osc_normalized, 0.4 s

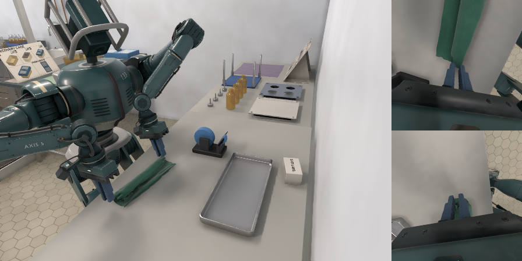R 363 -232 933, 12 2 -99, -98 -18 -12, 11. L 301 41 912, 28 5 -96, -94 -17 -28, 10. Base. Camera 933 -485 1440, -57 67 -48, 77 63 -5

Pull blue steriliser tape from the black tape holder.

[0.000, 0.000, 0.000, 0.000, 0.000, 0.000, 0.80, 0.038, 0.091, 0.124, 0.016, 0.150, 0.000, 0.76, 0.000, 0.000, 0.000]
